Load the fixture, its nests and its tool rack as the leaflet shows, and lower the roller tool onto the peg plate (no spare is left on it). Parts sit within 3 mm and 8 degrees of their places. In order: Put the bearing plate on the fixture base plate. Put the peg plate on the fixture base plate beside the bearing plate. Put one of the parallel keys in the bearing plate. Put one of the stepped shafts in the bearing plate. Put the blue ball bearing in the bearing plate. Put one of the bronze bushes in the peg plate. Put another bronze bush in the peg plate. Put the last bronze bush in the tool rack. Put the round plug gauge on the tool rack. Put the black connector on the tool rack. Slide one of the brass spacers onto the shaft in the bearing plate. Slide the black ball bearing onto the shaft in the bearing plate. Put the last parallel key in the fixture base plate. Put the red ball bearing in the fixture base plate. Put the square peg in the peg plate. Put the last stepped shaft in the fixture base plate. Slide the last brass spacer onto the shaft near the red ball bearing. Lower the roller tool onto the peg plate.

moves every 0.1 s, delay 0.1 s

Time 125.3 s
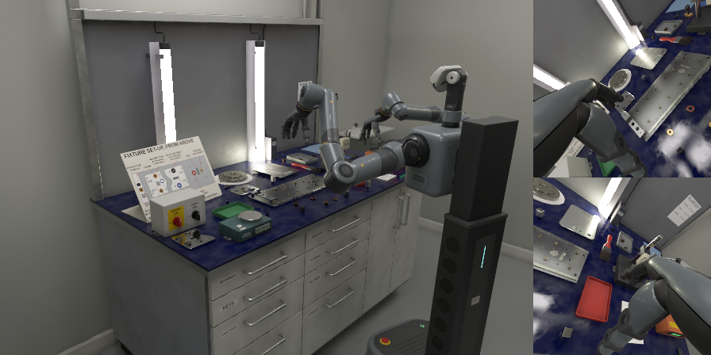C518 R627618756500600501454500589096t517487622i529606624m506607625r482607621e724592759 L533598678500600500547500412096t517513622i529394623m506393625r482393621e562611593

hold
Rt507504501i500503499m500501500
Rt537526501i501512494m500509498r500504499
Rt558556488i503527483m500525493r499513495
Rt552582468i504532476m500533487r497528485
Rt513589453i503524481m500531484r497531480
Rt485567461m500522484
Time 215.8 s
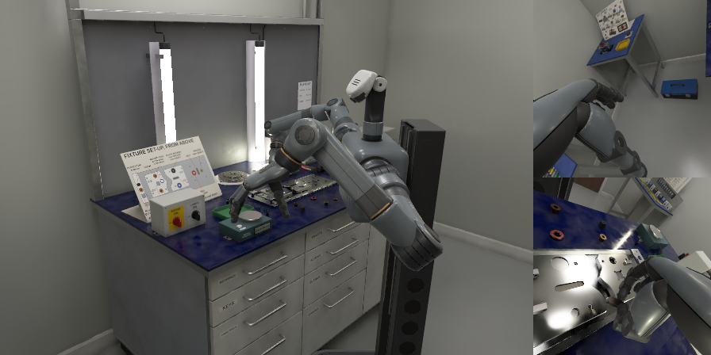C518 R518663747498600501489501401000t517535608i525554609m506545563r486543557e578577722 L496598485500600499600500498096t517513622i529394623m506393625r482393621e585611470

R517499497501482500500
R516500497501482500500
R517500497500481499500
R517499497500481499500
R517499497500481500500
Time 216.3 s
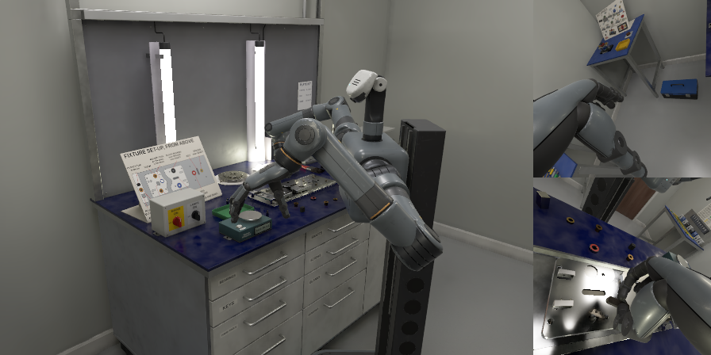C518 R527662745498600500523501403000t517535608i525554609m506545563r486543557e580576722 L496598485500600499600500498096t517513622i529394623m506393625r482393621e585611470

R517500497500481500500
R516504497500483500500
R513510498500486500500
R508511499500491500500
R503506499500496500500
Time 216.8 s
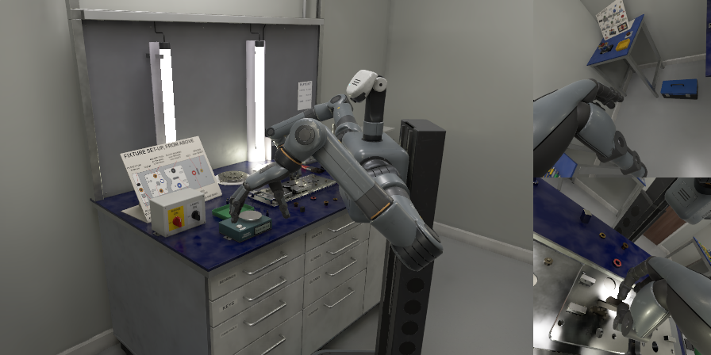C518 R535665744498600500552501414000t517535608i525554609m506545563r486543557e582574721 L496598485500600500600500498096t517513622i529394623m506393625r482393621e585611470

hold
hold
hold
hold
R500505501501500500500
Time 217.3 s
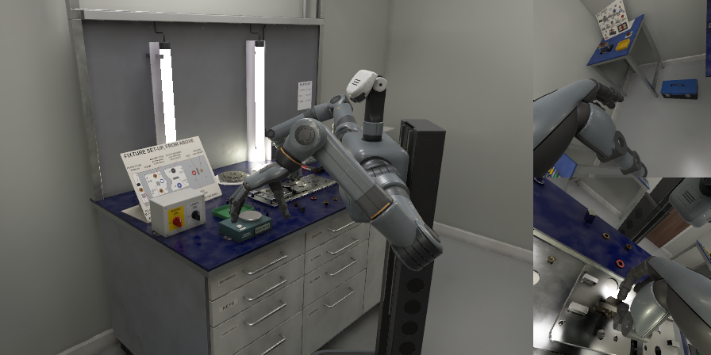C518 R535665744498600500553501415000t517535608i525554609m506545563r486543557e582574721 L496598485500600500600500498096t517513622i529394623m506393625r482393621e585611470

R501510501502500501500
R501511500502500502500
R501508499502500502500
R501505499
R501503499
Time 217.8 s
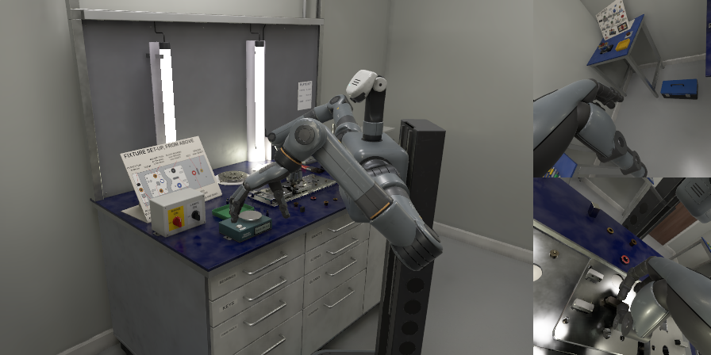C518 R536670744496600503553505416000t517535608i525554609m506545563r486543557e582574721 L496597485500600499600500498096t517513622i529394623m506393625r482393621e585611470

R500502499
R500501499
R501501499
R501500500498500499500
R500500500497500497500
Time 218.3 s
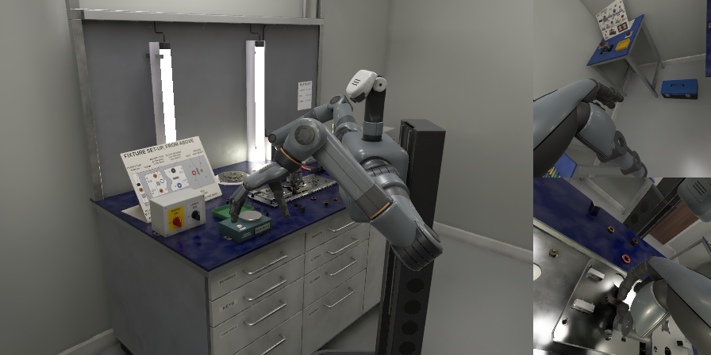C518 R536671743496600503553504416000t517534608i525554609m506545563r486543557e582574721 L496598485500600499600500498096t517513622i529394623m506393625r482393621e585611470

R499501501497500497500
hold
R500501500
hold
hold
R501500501
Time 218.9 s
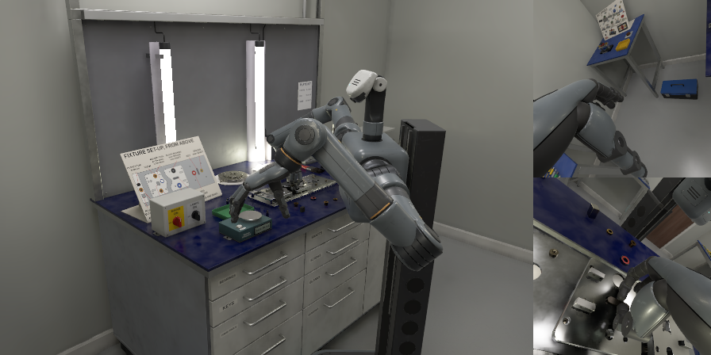C518 R536671744499600499554500416000t517534608i525554609m506545563r486543557e580576722 L496598485500600500600500498096t517513622i529394623m506393625r482393621e585611470

R502500502
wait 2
Rt502507497i499494496
Rt501502499i500498499
Rt500499500i500501500
Rt500498500i500502500
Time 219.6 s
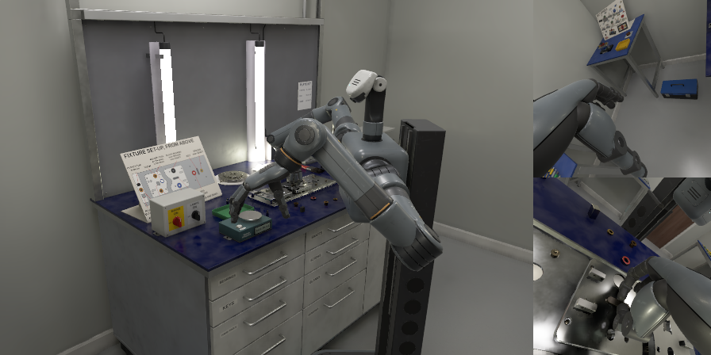C518 R536671744499600499554500416000t517534608i525554609m506545563r486543557e580576722 L496598485500600500600500498096t517513622i529394623m506393625r482393621e585611470

Rt500497500i500503500
Rt500496500i501506500m500499503r500499502
Rt500498500m500499507r500499505
Rt500500499m500498507r500498506
Rm500500507r500499506
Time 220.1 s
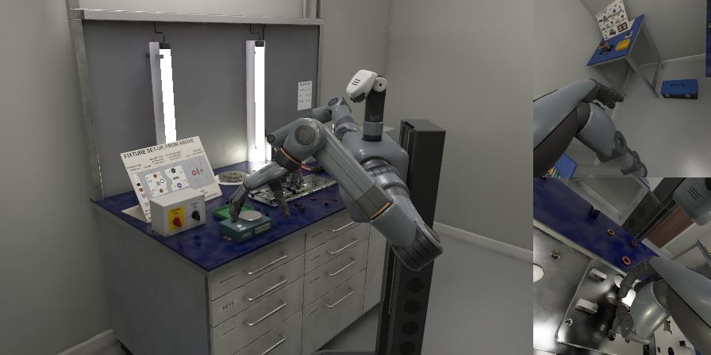C518 R537671744499600499553500415004t517531608i525560609m506544566r487542559e580576722 L496598485500600499600500498096t517513622i529394623m506393625r482393621e585611470

Rt500501500m500500505r500499505
R500499500
R500494500
R500489500m500500501r500500501
R500486499
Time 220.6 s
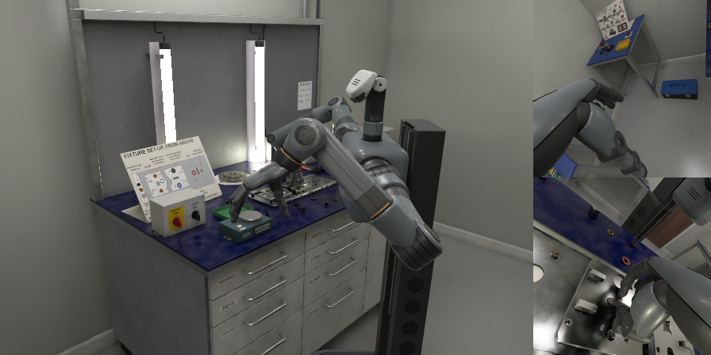C518 R536670744499600499553500415004t517532608i525561609m506544574r487540566e580576722 L496597486500600499600500498096t517513622i529394623m506393625r482393621e585611470

R500487499
R500492500
hold
hold
hold
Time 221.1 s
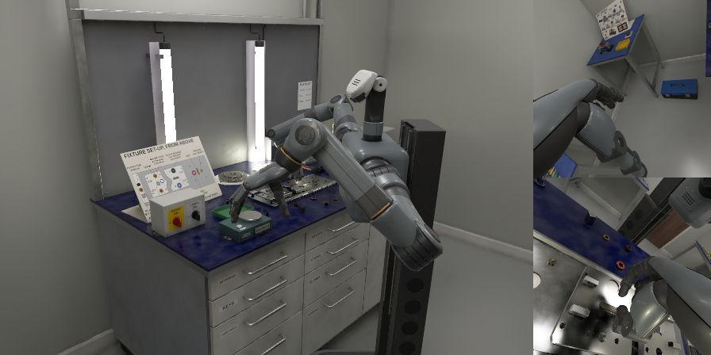C518 R536665744499600499553500415004t517532608i525561609m506543575r487540567e582574721 L496598485500600500600500498096t517513622i529394623m506393625r482393621e585611470

Rt500499501i500501502m500500501
Rt500492508i501510510m500501511
Rt499479515i502527516m500510531
Rt500467514i503538512m500538546
Rt500464506i503533503m500560537
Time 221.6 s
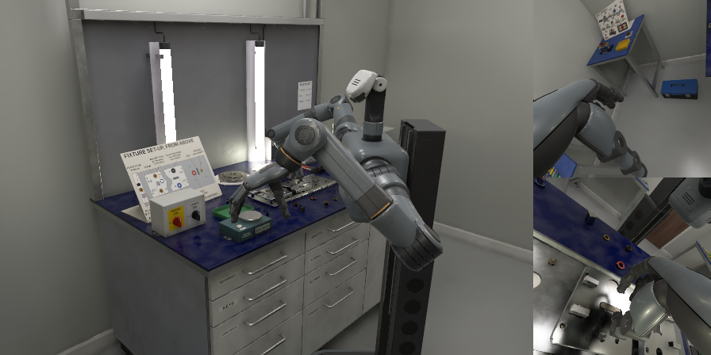C518 R536665744499600499553500415027t516519619i527579624m506547596r487540567e582574721 L496598485500600499600500498096t517513622i529394623m506393625r482393621e585611470

Rt501475500i502517499m500554519
Ri501508498m500527502
Rt500495499m500511499
hold
hold
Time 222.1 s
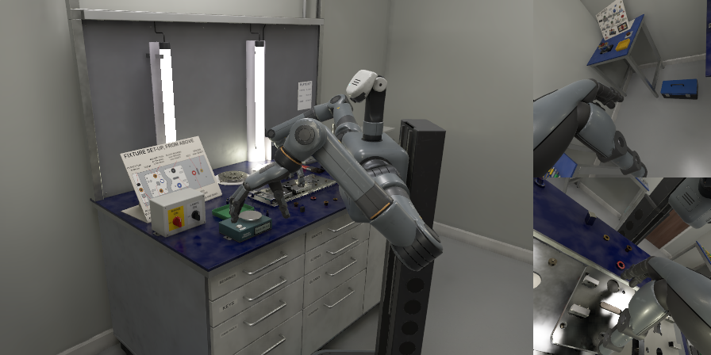C518 R536665744499600499553500415096t517487622i529607623m506605624r487540567e582574721 L496598485500600499600500498096t517513622i529394623m506393625r482393621e585611470

R493495496500501500500t500505501i499495501m500492500
R485490492500503500500t500511502i499489502m500488500
R475490487500504499500t500514502i499488501m500488500
R468492483500505499500t500512501i499488500m500488500
R460494479500506500500i499489500m500488500
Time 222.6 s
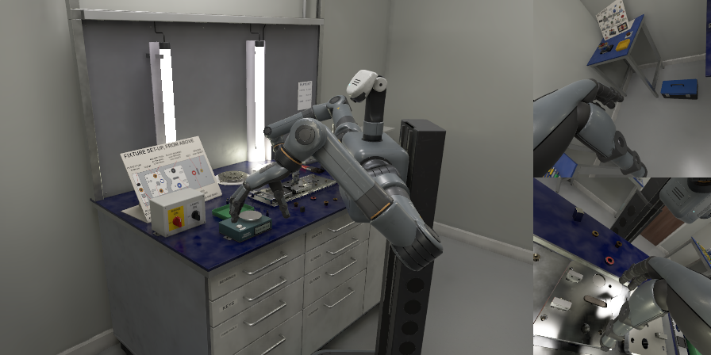C518 R529662740500600499549500413080t517498624i528595625m506595624r487540567e581575721 L496597485500600499600500498096t517513622i529394623m506393625r482393621e585611470

R455494476500507500500i499489500m500488500
R453494474500508500500t500503498i499488500m500488500
R453494474500508500500t500508499i499489500m500488500
R453494474500508500500t500510500i499488500m500488500
R452495474500508500500t500511500i499489500m500493500
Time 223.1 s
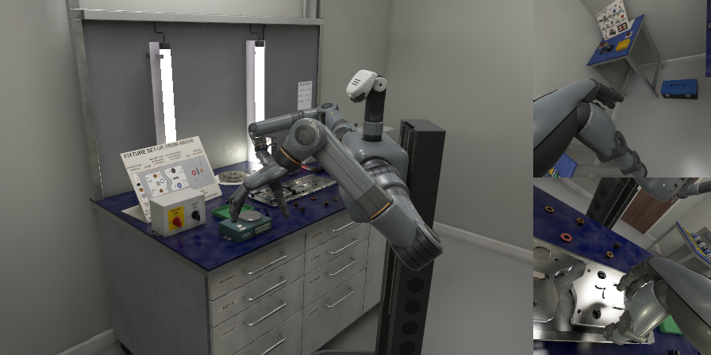C518 R504659727500600500537500407052t517508624i526577625m506576625r487540567e570583723 L496597485500600499600500498096t517513622i529394623m506393625r482393621e585611470

R452496474500508500500t500511500i499494500m500495500
R453498474500508501500t500511500i500496500m500497500e468515494
R453502475500508501500t500499500m500499500e468513490
R453506474500508500500t500502499i500497499m500496499r500500499
R454512474500508500500t500502500i500500499m500499500r500500501
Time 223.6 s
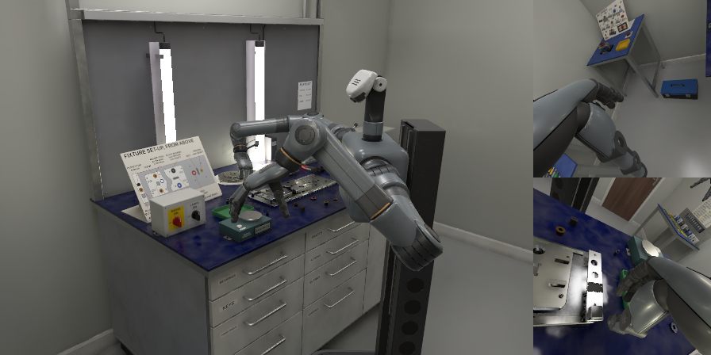C518 R478659713500600500523499403032t517519624i525568625m506569625r487540567e553591720 L496598485500600499600500498096t517513622i529394623m506393625r482393621e585611470

R456517476500507500500t500506500i500501500r500500501
R465520482500506501500r500500501
R476521487501504501500i500499500m500499500r500500499
R488513494501502501500t500507499i500496499m500496499r500500497
Rt500501500i500499500m500501500r500500499
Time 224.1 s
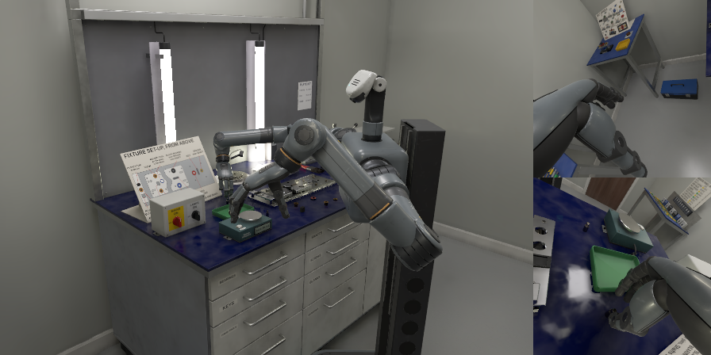C518 R459668703501600500512500401026t517524624i525568624m506567624r487540567e536601711 L496598485500600499600500498096t517513622i529394623m506393625r482393621e585611470

Ri500501500m500501500
hold
R500502500r500500501
R500508502
R500515503500501501500
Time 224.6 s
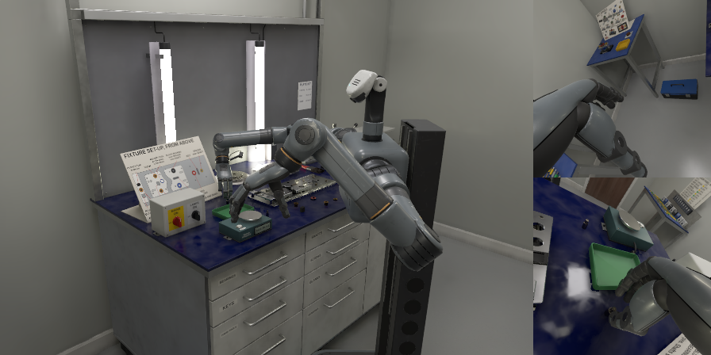C518 R459668703500600500512500401025t517526624i525568624m506567624r487540566e535602710 L496598485500600499600500498096t517513622i529394623m506393625r482393621e585611470

R500515502
R500511501
R501506500
R500503500
R500501500
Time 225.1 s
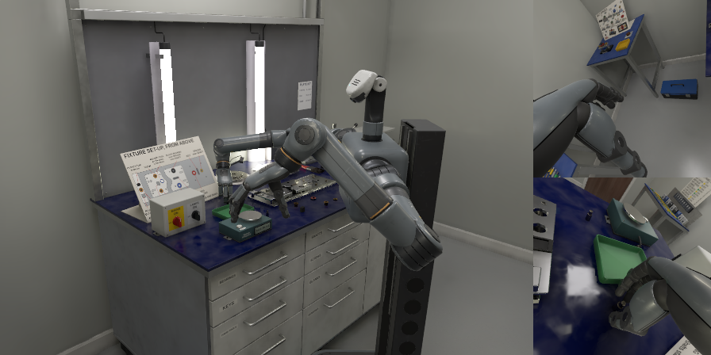C518 R459674704500600500511500401025t517526624i525568624m506567624r487540567e535605710 L496598485500600499600500498096t517513622i529394623m506393625r482393621e585611470

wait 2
Rt500503500i500499500m500498500
R500500500t500505500i500496500m500496500
Rt500505500m500496500
Rt500505500i500496500m500496500
Rt500504500i500496500m500496500
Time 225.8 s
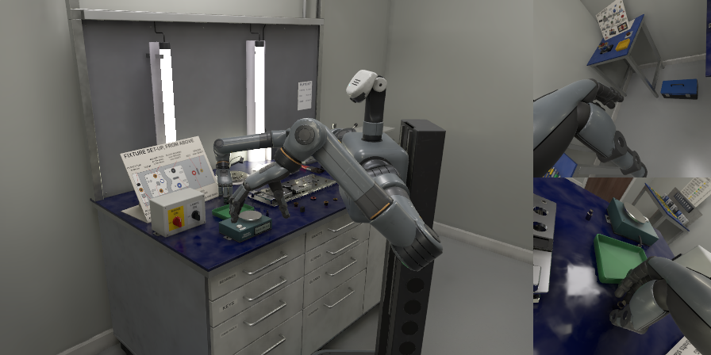C518 R459675704499600500511500401018t517529624i525565624m506564624r487540567e535605710 L496598485500600500600500498096t517513622i529394623m506393625r482393621e585611470

Rt500504500i500496500m500496500
Rt500504500i500496500m500495500
Rt500504500i500496500m500495500
Rt500504500i500496500m500495500
Rt500505500i500496500m500495500
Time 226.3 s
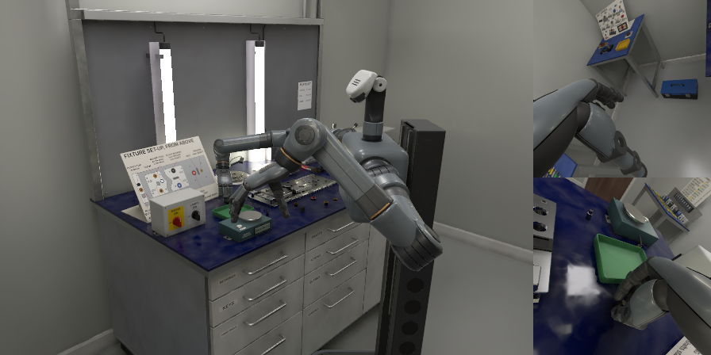C518 R459675704499600500511500401007t517535624i525559624m506558624r487540567e535605710 L496598485500600499600500498096t517513622i529394623m506393625r482393621e585611470

Rt500501500i500501500m500499500
Rt500505498i500499499m500499499r500500499
Rt501509497i500497499m500497498r500500497
Rt501509497i500496499
Rt500506498r500500497
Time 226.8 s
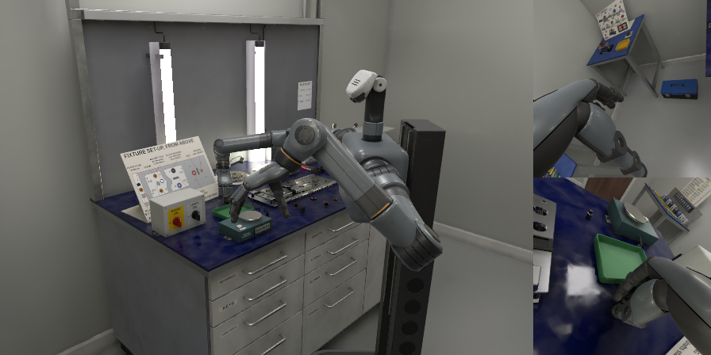C518 R459675704499600500511500401003t517538623i525558625m506556625r487540565e535605710 L496598485500600499600500498096t517513622i529394623m506393625r482393621e585611470

R500497500t500506498i500495499m500496498r500500497
R500495500r500500497e498494500
R500492500t501507498r500500497
R500490500r500500497
R501488500i500496498
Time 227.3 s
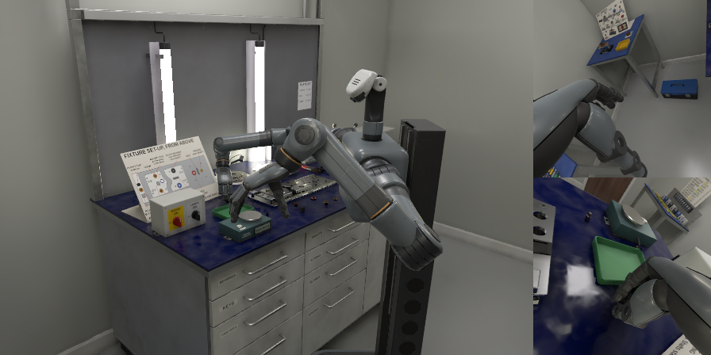C518 R459672704499600500511500401003t517537623i524558625m506556624r487540560e535603710 L496598485500600499600500498096t517513622i529394623m506393625r482393621e585611470

R500487500r500501498
R500491500t501508497r500501498
Rm500496498
Rr500501499
hold
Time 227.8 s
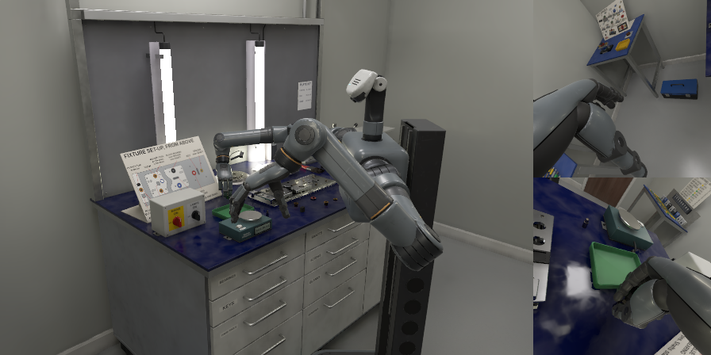C518 R459668704499600500511500401002t517538623i524558624m506556624r487541557e536601711 L496598485500600500600500498096t517513622i529394623m506393625r482393621e585611470

R501499501t501509497r500501499
R507495505i500495498r500501499
R514490510499499500500
R521486515499498500500m500495498
R527483520499498499500
R533481525499498499500
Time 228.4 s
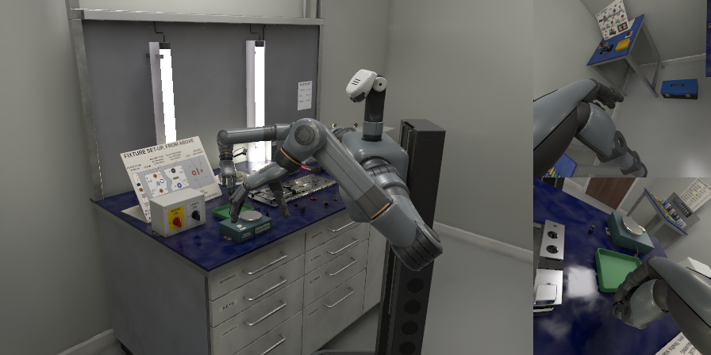C518 R464664708499600499513499401002t517538623i524558624m506556624r486543556e541599714 L496598485500600500600500498096t517513622i529394623m506393625r482393621e585611470

R537480528499498500500
R542485530499498499500
R543491531499498499500
R543498531499497499500
R543502531499497499500
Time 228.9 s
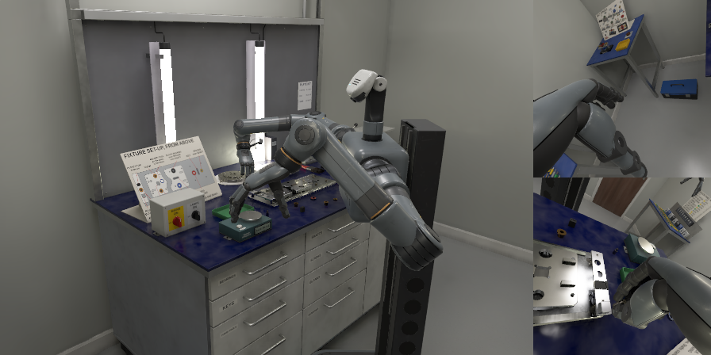C518 R485656723500600498516498401002t517538623i524558624m506555624r486543556e558590722 L496598485500600500600500498096t517513622i529394623m506393625r482393621e585611470

R543504532499497499500
R543504532499498499500
R543505531499498499500
R543505531499497499500
R543505531499497499500
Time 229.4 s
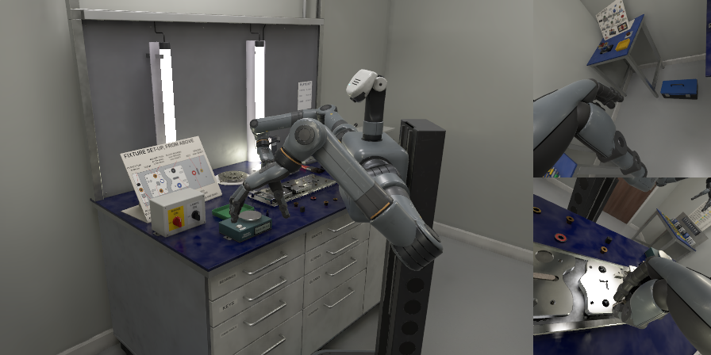C518 R509658739501600496521496402002t517538623i524558624m506555624r486543556e570584723 L496597485500600500600500498096t517513622i529394623m506393625r482393621e585611470

R541506531499498499500
R534508525499498499500
R525508519
R513505510
R504502503
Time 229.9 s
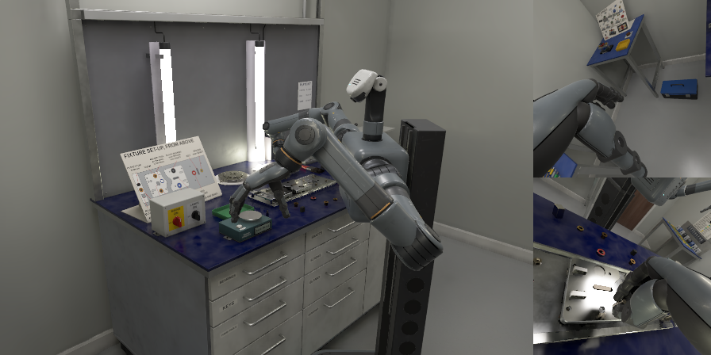C518 R528661753502600494525494403002t517538623i524558624m506555624r486543556e575582723 L496597486500600500600500498096t517513622i529394623m506393625r482393621e585611470

R500500499
hold
hold
R500502500504500499500
R501505499508500497500
